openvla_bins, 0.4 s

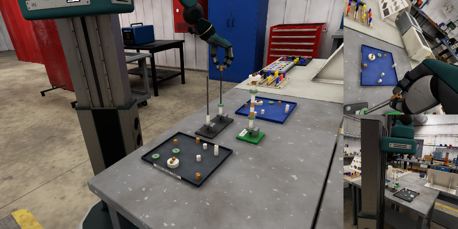R 205 -200 911, 8 91 40, 99 -14 10, 6, tips 15 36 124, 21 57 125, 4 57 125. Base. Camera 473, -8 -91 -42

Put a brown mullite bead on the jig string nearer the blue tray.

128 132 130 128 128 128 0 128 128 128 128 128 128 128 128 128 128 128 128
